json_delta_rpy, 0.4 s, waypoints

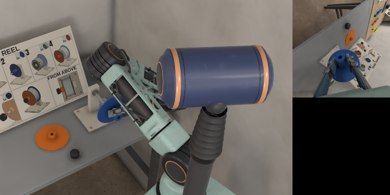R 456 -175 884, 73 29 -62, 20 78 60, 35. Base. Camera -378 739 2218, 43 -56 -71, -75 -66 7

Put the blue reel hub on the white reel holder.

{"arm": {"position": {"x": 17.1, "y": -3.6, "z": -13.2}, "rotation": {"roll": -0.2, "pitch": 0.1, "yaw": -0.1}, "grip": 0.19}, "base": {"forward": 0.1, "left": -0.1, "turn_left": 0.0}}
